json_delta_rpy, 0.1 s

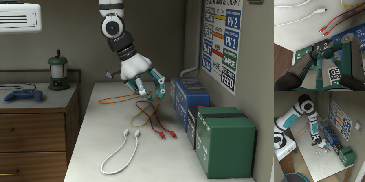R 464 -213 153, 42 -21 -88, 87 -19 45, 30, tips 0 0 146, 26 -8 108, 20 28 146, -20 28 146, -25 -8 109. Base. Camera -28 -1052 456, 45 85 -28, 89 -46 0

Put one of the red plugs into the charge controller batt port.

{"arm": {"position": {"x": 4.8, "y": 10.1, "z": -3.6}, "rotation": {"roll": 0.7, "pitch": -1.9, "yaw": 0.6}}}
